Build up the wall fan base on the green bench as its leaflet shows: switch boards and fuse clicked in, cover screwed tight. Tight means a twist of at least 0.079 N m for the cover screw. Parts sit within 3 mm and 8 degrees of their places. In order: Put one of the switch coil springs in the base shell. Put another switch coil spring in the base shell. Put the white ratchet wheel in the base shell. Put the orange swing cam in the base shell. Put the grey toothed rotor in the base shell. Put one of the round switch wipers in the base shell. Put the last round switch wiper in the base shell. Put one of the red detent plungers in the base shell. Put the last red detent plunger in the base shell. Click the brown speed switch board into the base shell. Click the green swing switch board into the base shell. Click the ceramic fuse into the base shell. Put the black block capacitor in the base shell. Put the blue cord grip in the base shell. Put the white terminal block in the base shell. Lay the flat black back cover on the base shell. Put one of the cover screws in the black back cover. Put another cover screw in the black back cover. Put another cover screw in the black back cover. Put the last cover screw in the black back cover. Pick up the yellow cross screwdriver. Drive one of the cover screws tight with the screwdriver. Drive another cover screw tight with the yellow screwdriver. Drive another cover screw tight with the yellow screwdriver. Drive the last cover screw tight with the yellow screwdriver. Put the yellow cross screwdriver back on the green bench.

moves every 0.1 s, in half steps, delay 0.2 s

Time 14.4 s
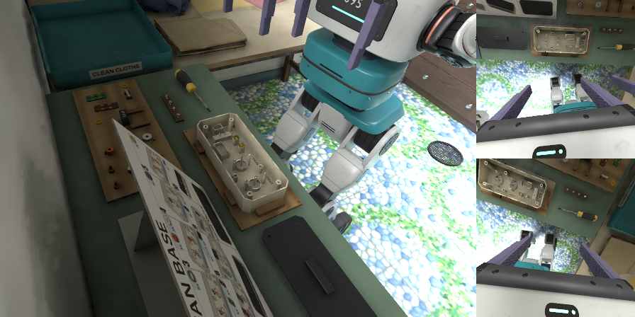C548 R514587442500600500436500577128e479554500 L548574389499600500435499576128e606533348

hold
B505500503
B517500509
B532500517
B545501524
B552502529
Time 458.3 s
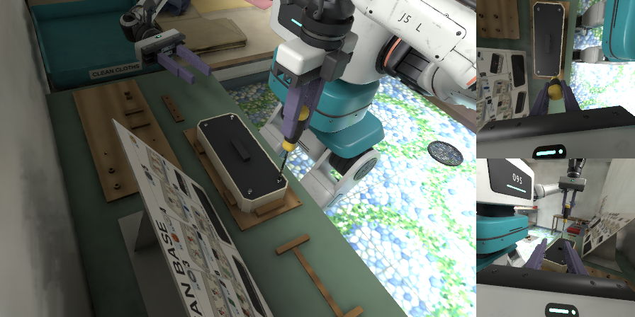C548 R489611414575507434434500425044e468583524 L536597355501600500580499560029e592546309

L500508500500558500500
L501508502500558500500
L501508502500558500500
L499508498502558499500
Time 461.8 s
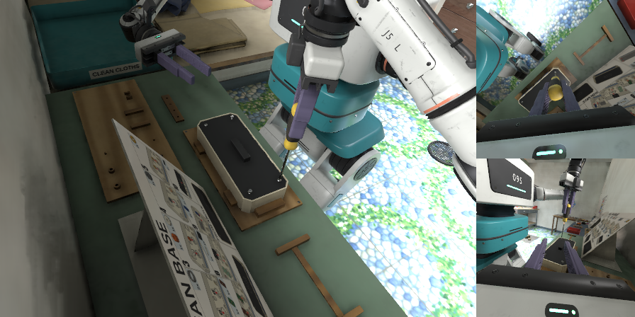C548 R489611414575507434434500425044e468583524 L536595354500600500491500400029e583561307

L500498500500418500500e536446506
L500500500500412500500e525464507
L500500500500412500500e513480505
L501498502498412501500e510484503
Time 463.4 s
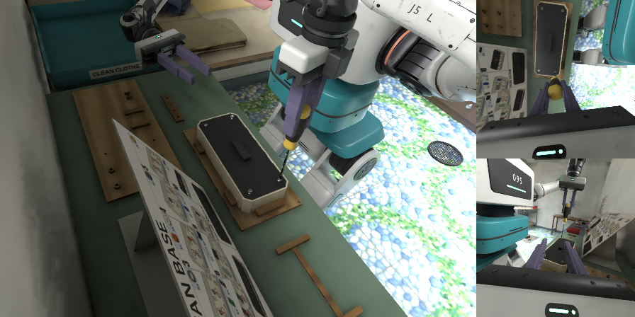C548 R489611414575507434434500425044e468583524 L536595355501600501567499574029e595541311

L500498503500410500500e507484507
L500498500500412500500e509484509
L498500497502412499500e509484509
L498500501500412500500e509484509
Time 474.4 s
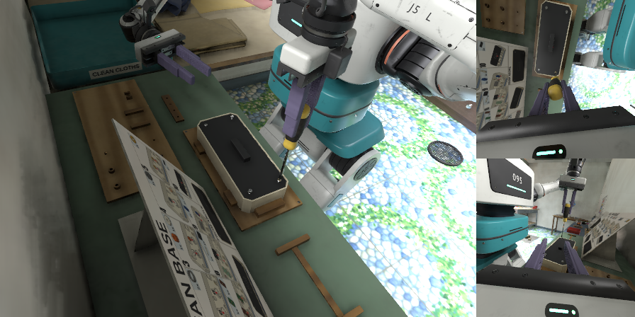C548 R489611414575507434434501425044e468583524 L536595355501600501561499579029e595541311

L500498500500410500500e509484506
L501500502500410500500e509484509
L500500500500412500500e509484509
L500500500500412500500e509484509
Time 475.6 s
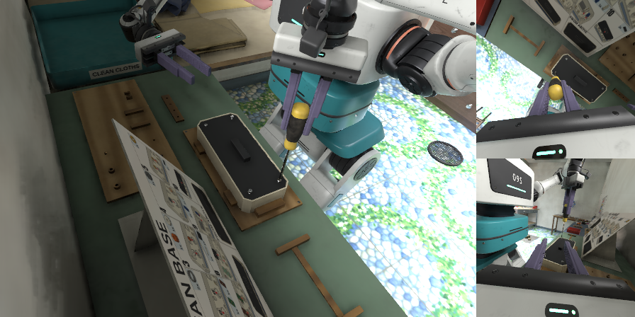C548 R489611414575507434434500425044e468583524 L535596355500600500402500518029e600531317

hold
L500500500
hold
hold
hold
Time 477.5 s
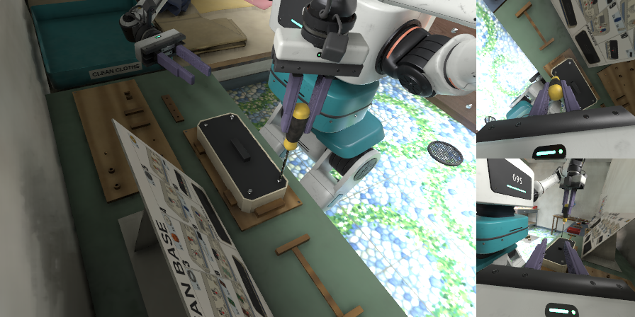C548 R489611414575507434434500425044e468583524 L535596355500600500400500495029e601529318

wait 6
L500500500
L500502500
L500504500
L500506500
L500506500
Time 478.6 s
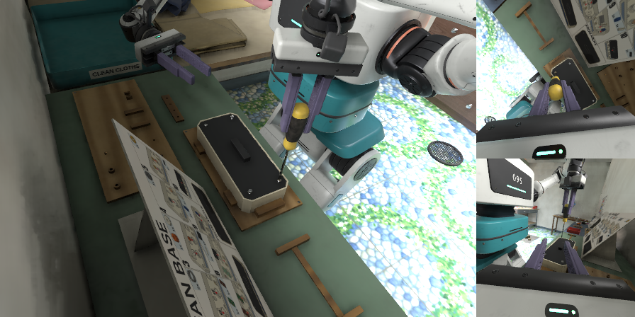C548 R489611414575507434434500425044e468583524 L535596355500600500400500495029e601529318

L500504500
L500504500
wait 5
L500506500
hold
hold
L500508500
L500508500500512500500
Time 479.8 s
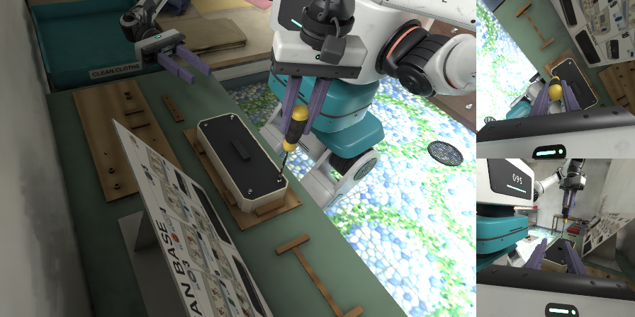C548 R489611414575507434434500425044e468583524 L535597355500600500400500495029e601529318

L500508500500536500500
L500506497503552500500
L500506497503556500500
L500506500500556500500
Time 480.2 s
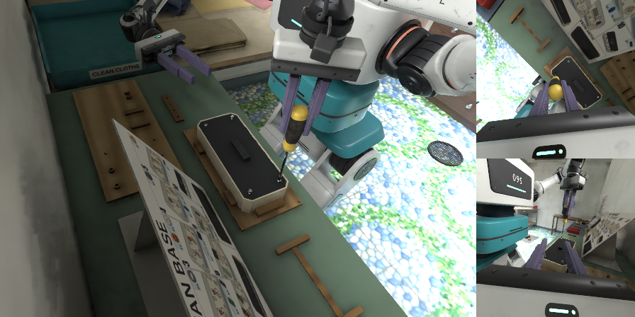C548 R489611414575507434434500425044e468583524 L535597355500600500401500513029e600530317

L500508500500558500500
L500506500500558500500
L500506500500558500500
L500508500500558500500
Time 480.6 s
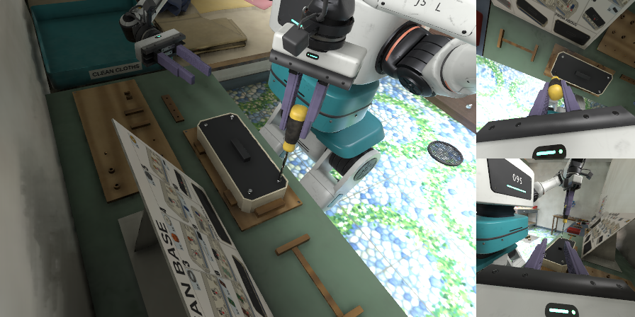C548 R489611414575507434434500425044e468583524 L535597355500600500415500553029e599533315

L499508498502556499500
L502508496503556500500
L503506498501558502500
L500506500500558500500
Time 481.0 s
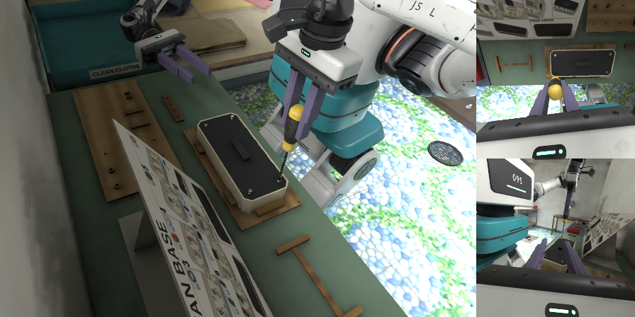C548 R489611414575507434434500425044e468583524 L535597355500600501445500584029e597536314

L500508500500558500500
L500508500500558500500
L500508500500558500500
L500506497502558499500
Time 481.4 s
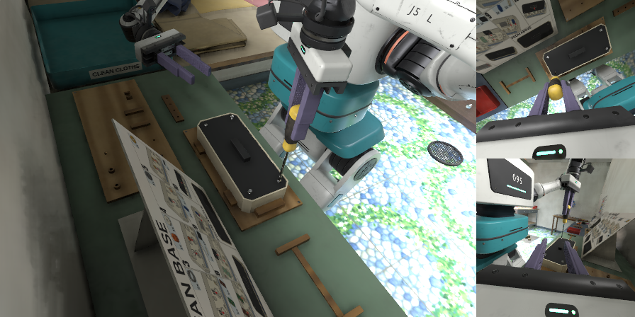C548 R489611414575507434434500425044e468583524 L536597355500600501491499600029e596540312

L500506497502558499500
L502508499500556500500
L502508499500556500500
L502508499500558500500
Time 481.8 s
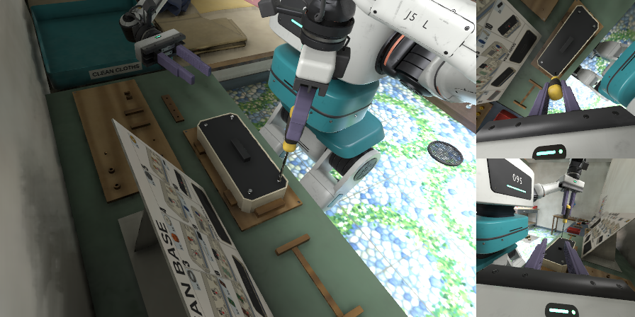C548 R489611414575507434434500425044e468583524 L536597355500600501529499596029e595543311

L502508499500558500500
L502506499500558500500
L500508500499558498500
L500508500499558498500
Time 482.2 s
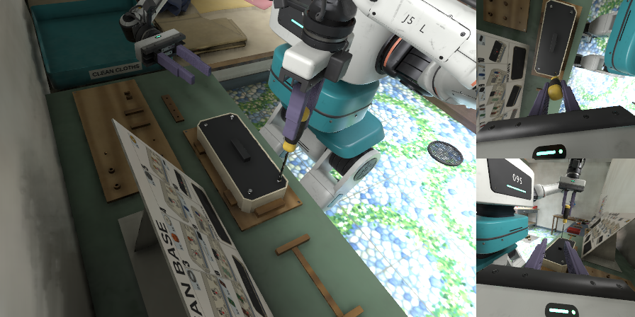C548 R489611414575507434434500425044e468583524 L536597355500600501567499575029e594545310

L502508499500558500500
L500506497502558499500
L500508497502558499500
L498508501499556498500
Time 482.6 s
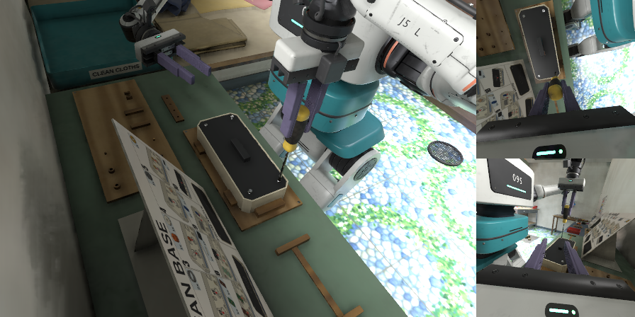C548 R489611414575507434434500425044e468583524 L536597355500600500592500539029e592548309

L502508499500556500500
L502508499500558500500
L502506499500558500500
L502508499500558500500
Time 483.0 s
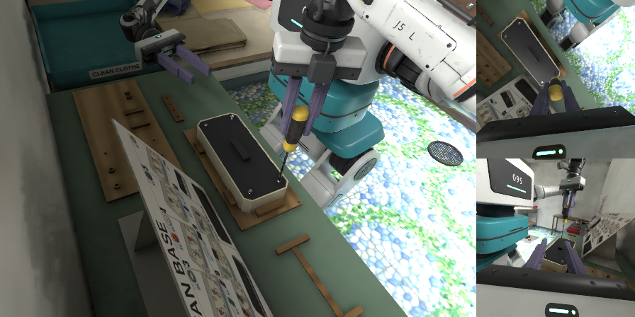C548 R489611414575507434434500425044e468583524 L536597355500600500600500498029e590551308

L502508499500558500500
L500508500499558498500
L500508500499558498500
L500506497502558499500
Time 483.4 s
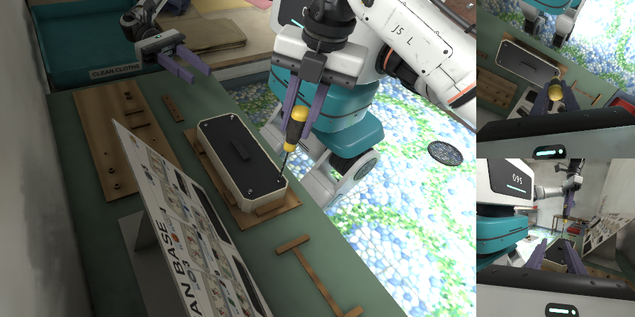C548 R489611414575507434434500425044e468583524 L536597355500600500589500455029e589554307

L500508497502558499500
L502508499500556500500
L498508501499558498500
L500506500499558498500
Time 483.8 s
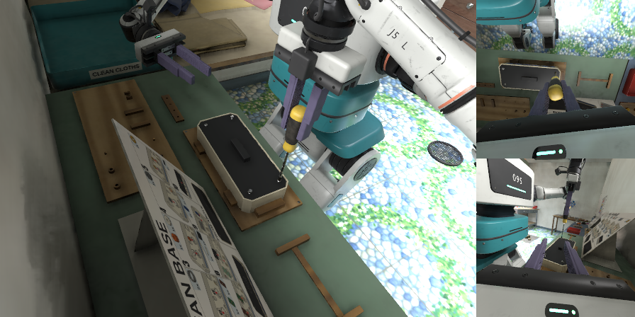C548 R489611414575507434434500425044e468583524 L536597354500600500562500422029e587557307

L502508499500558500500
L502508499500558500500
L502508499500558500500
L502502499500542500500
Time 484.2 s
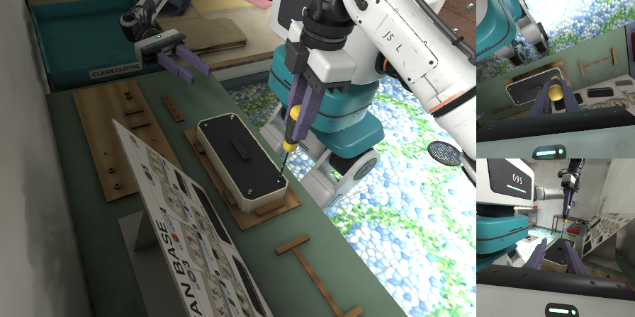C548 R489611414575507434434500425044e468583524 L536597355500600499524500403029e585559307

L502498499500516500500
L500496500499498498500
L500496500499490498500
L500498500
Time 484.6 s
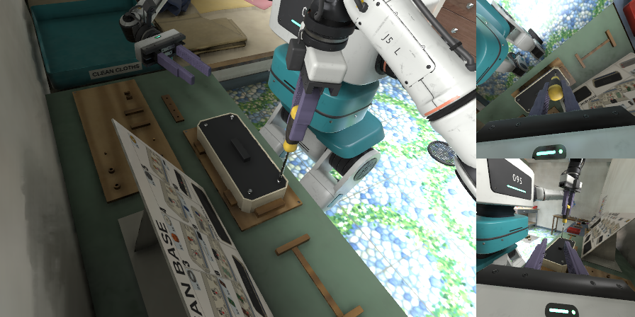C548 R489611414575507434434501425044e468583524 L536597355499600500501500400029e584561307

L500498500
L500496500500498500500
L500494500
hold
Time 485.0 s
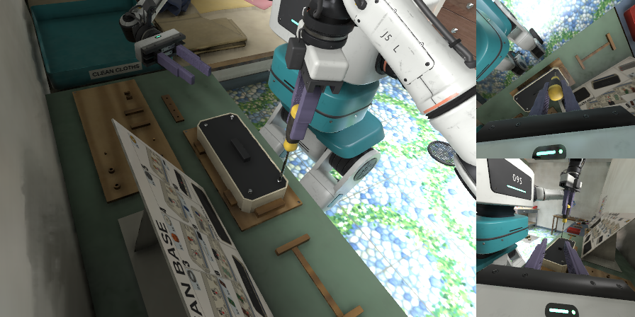C548 R489611414575507434434500425044e468583524 L536596355500600499505499400029e584561307

hold
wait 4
Le507492500
L500500500500480500500e520474501
L500498500500444500500e535450505
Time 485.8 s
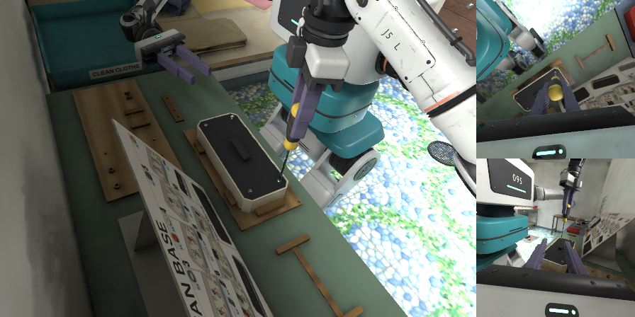C548 R489611414575507434434500425044e468583524 L536596355500600499505499400029e584560307

L500498500500418500500e537446508
L502498499501412502500e526466506
L499500498500412500500e514480502
L500500500500412500500e508484504
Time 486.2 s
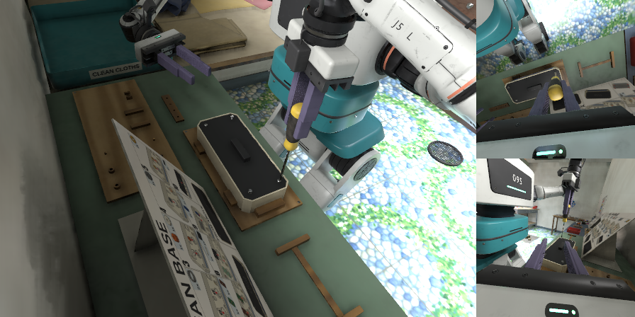C548 R489611414575507434434500425044e468583524 L536596355501600499541499409029e589551308

L500500500500412500500e508486504
L502498499500410500500e509484506
L502498499500410500500e508484504
L500500500500412500500e506484505
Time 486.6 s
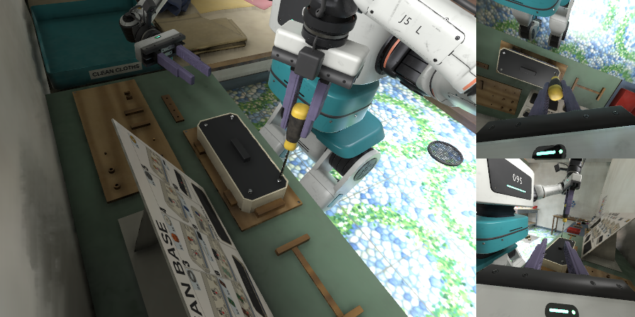C548 R489611414575507434434500425044e468583524 L536596354500600500589500455029e592548309

L500500500500412500500e507484507
L500500500500412500500e507484507
L498500501500412500500e505484507
L500500503499410498500e505484507
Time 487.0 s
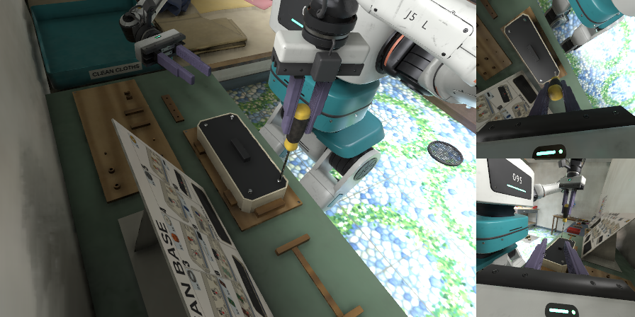C548 R489611414575507434434501425044e468583524 L536596355501600500598499521029e594544310

L501498502500410500500e507484507
L498498501500412500500e510484508
L499500498502412499500e510484508
L500500500500410500500
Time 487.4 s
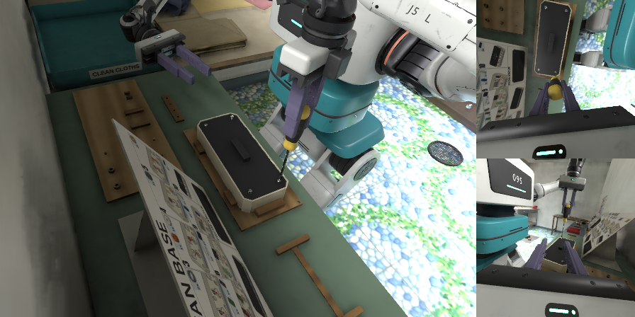C548 R489611414575507434434501425044e468583524 L536596355501600500562499578029e595541312

L502498499500410500500
L502500499500412500500
L498498501500412500500e510482510
L501500502500412500500e508480511
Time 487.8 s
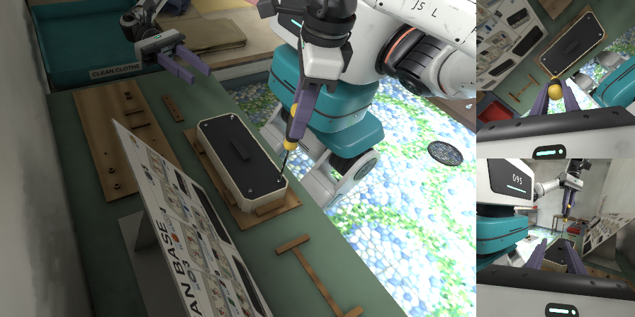C548 R489611414575507434434500425044e468583524 L536596355500600501499499600029e597537313

L500498500500410500500e506488505
L500500500500410500500e506490505
L500500500500412500500e507486510
L500498500500412500500e510484510
